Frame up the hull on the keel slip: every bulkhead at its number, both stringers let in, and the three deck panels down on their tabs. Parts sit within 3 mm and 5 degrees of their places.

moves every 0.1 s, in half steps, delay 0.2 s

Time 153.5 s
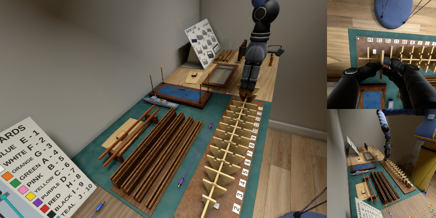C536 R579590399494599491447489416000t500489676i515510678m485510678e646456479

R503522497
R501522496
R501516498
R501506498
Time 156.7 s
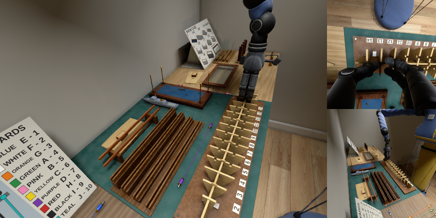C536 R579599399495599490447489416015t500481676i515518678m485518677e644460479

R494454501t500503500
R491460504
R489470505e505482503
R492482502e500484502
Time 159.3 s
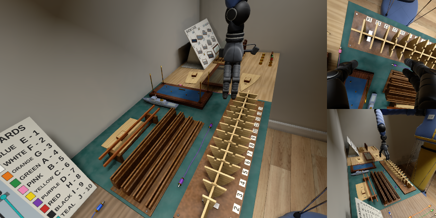C536 R556588399498599488474488404121t500426677i515569678m485569678e625452475

R377498487500452502500t500508500i500488500m500488500e393494451
R377494487500452502500t500508500i500488499m500488500e393490444
R375494488500452500500t500509500i500488494m500488495e389490435
R375498488500452500500t500510500i500488489m500488489e391494428
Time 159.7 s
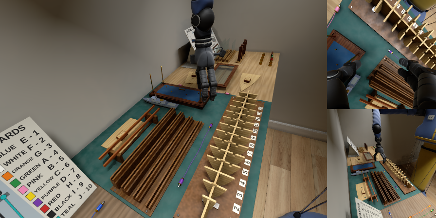C536 R526588396503599487514487402095t500436677i515553678m485553678e596450462

R375496488499450502500t500510500i500487484m500487483e395494425
R379494487499452502500t500510500i500489488m500489487e397490419
R386498487500454502500t500511492i500490493m500490492
R392494490501458504500t500512487i500490498m500490498
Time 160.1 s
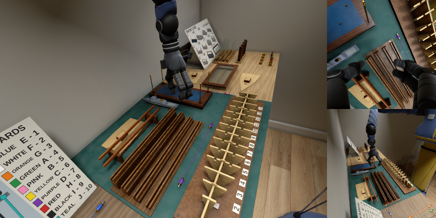C536 R502588394508599487544485411070t500446677i515538667m485538668e578448450

R403496491500462502500t500512483i500488499m500487499
R418496492500466502500t500512489i500493500
R425496490502470501500t500509494i500495500m500495500
R438496493503476503500t500507498i500496500m500497500
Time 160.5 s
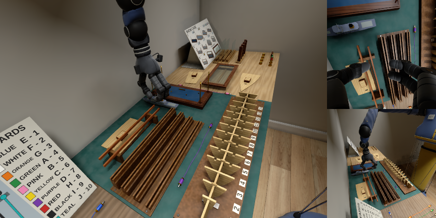C536 R479588392511599489570484430042t500461665i515525660m485525660e560447432

R449496492500480502500t500505500i500497500
R462498495500486502500t500505500
R470498495t500507500
R483498496502498501500t500506500
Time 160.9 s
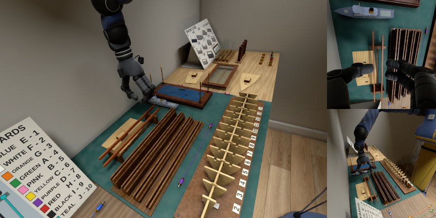C536 R464588391513599491583484446025t500472659i515519660m485519660e548448416

R493496496t500506500
Rt500502499i500498499m500498499
Rt500502500i500500499m500500501
Ri500501500m500500501
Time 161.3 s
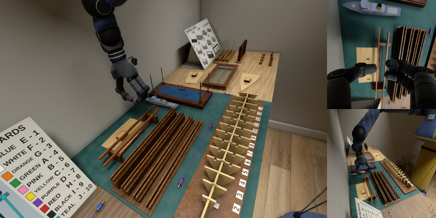C536 R460588390513599492584485447018t500478659i515519660m485519660e546449413

Ri500501500m500501500
R501500496
R495508489
R488520478
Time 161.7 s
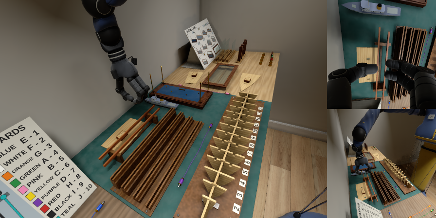C536 R460588390513599492584485447016t500480659i515519660m485518660e546448413

R481532466
R477540456
R476544454
R479546456
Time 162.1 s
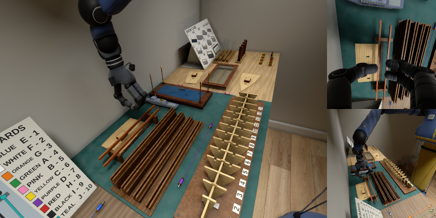C536 R456595384513599492584485447016t500480659i515519660m485519660e542455405

R484546467
R491546480
R498540490
R500534494e499548480
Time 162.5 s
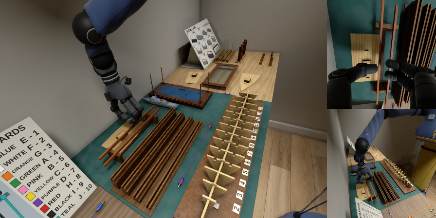C536 R453604378513599492584485447016t500480659i515519660m485519660e539462397

R501524498e501544487
R503518497e503540487
R501506498
hold
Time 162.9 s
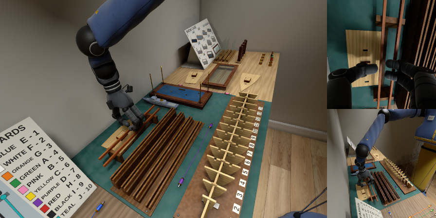C536 R452611377513599492584485447016t500480659i515519660m485519660e538470394

hold
hold
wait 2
R504496501
hold
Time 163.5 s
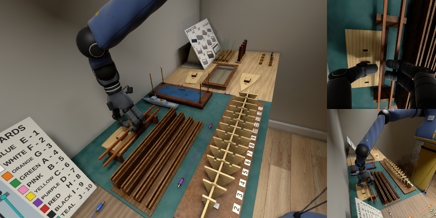C536 R452612377513599492584485447016t500480659i515519660m485519660e538472393

hold
hold
Rt500505500i500496501m500496501
hold
Rt500505500i500495500m500495500
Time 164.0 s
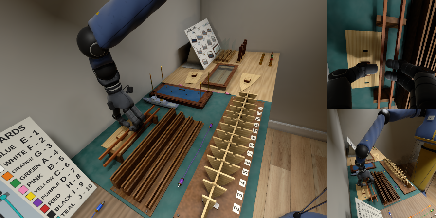C536 R452612377513599492584485447016t500480659i515519660m485519660e539472394

Rt500504500i500494500m500494500
Rt500503500i500494500m500494500
Rt500503500i500495500m500495500
Rt500504500i500495500m500495500
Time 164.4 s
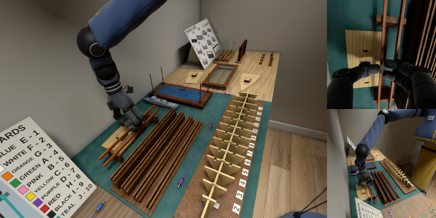C536 R452612377513599492584485447004t500486659i515513660m485512660e539472394

Rt500504500
R503490497t500501499i500499499m500499499
R503478497t500502497i500497497m500497497
R501458498t500503496
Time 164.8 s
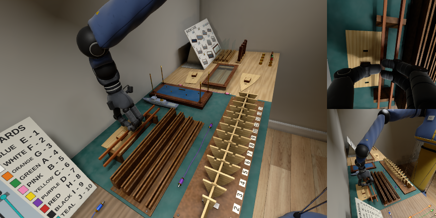C536 R452612377513599492584485447000t500488660i515509661m485509661e539472394

R503440497t500505497i500495498m500495498
R523434494500500502500t500506497
R554436486m500495498
R586454481
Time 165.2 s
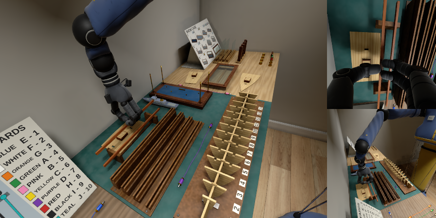C536 R453603377512599492584486447000t500487659i515509660m485509660e539466398

R607476473500500500500e549470582
R620494468500500500500
R626500467500500500500
R626500467500500500500
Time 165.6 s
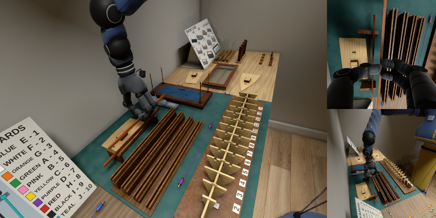C536 R471595373510599494584488447000t500487659i515509661m485509661e548456416

R626500467500500500500e545500557
R625500465500500500500
R626500467
R622500469500500500500
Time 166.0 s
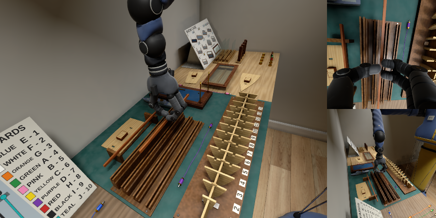C536 R501595366508600495584491447000t500487659i515509661m485509661e562454434

R618500470e535508534
R610500470502500500500e527502526
R598498473
R587498476
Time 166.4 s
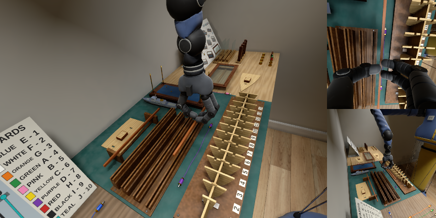C536 R523595361507600495584492447000t500487659i515509661m485509661e569455441

R576500481
R564508482500500500500
R548518486
R529524491e505518503
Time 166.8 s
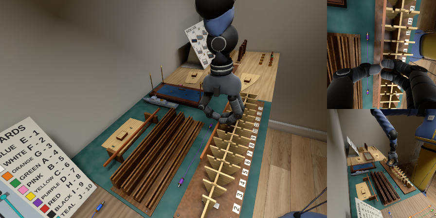C536 R542596356506600496584493446000t500487659i515509661m485509661e574458446

R513524495
R505516495
R503506495
R501500498
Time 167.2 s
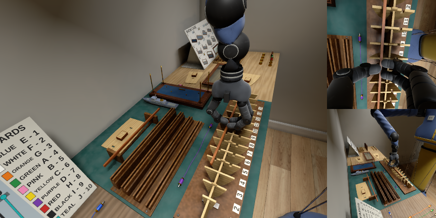C536 R545601355506600496584493446000t500487659i515509661m485509661e574460446

hold
hold
hold
hold
R499498496
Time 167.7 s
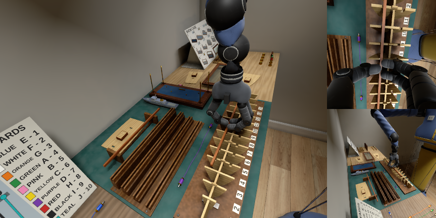C536 R546601355506600496584493446000t500487659i515509661m485509661e574461446

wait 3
R501500498
R503502497500498500500
R503504495
R501504496
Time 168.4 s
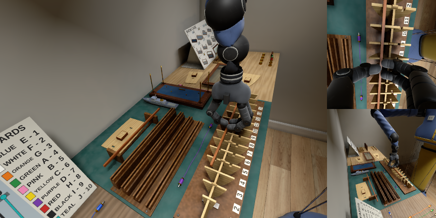C536 R545602355506600496584493446000t500487659i515509661m485509661e574461445

R501506498
R501504498
R501502498
hold
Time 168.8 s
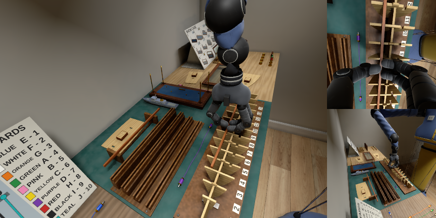C536 R546603355506600496585492447000t500487659i515509661m485509661e573463445

hold
hold
R502498500
R502498501
hold
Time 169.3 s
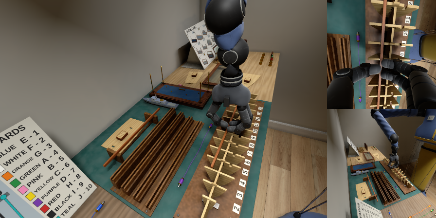C536 R546604355506600496585492447000t500487659i515509661m485509661e573463445

hold
hold
Rt500503498i500498499m500498499
Rt500501500i500499500m500499500
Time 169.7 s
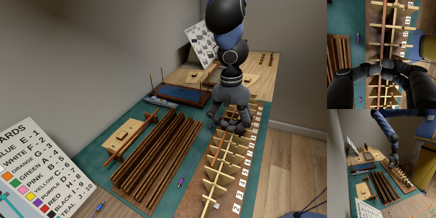C536 R546604355506600496585492447000t500487659i515509661m485509661e574463445

Rt500498500i500502500m500502500
Rt500497500i500503500m500503500
Rt500495500i500505500m500505500
Rt500493500i500509500m500509500
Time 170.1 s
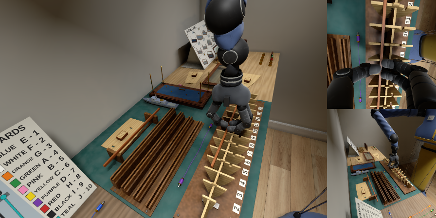C536 R546604355506600496585492447000t500487660i515509661m485509661e574463445

Rt500495499i500508499
hold
hold
hold
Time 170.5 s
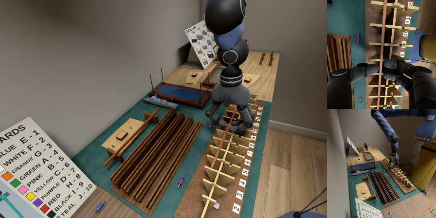C536 R546604355506600496585492447014t500480659i515517661m485516661e574463445

hold
hold
R501478498m500500499
R500456498
R484438504
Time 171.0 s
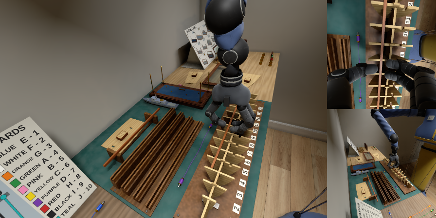C536 R546604355506600496585492447017t500480658i515519660m485519661e574463445

R464436513e501448506
R430454526
R402478537
R385490543e482488484
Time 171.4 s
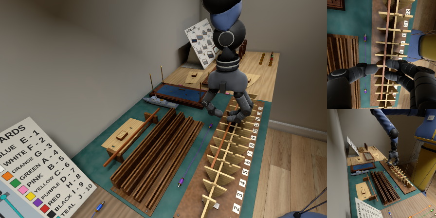C536 R538591358506600496585493447017t500480658i515519660m485519660e574453446

R381492544e476488479
R381492544500500500500e468492473
R383494544e466498469
R387492543e467496467
